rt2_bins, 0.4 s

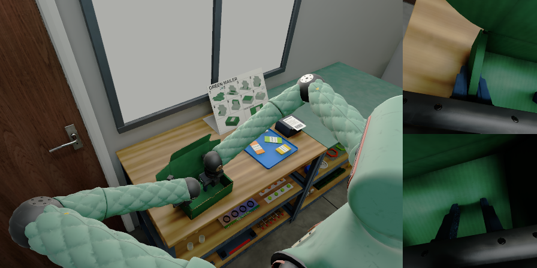R 655 -57 16, 14 1 -99, 5 -100 0, 36. L 662 108 31, 46 4 -89, 8 -100 -1, 10. Base. Camera 50 389 1022, 62 -41 -66, -56 -83 0

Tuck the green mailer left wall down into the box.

0 128 128 128 128 128 128 171 128 127 120 129 127 128 238 128 128 128
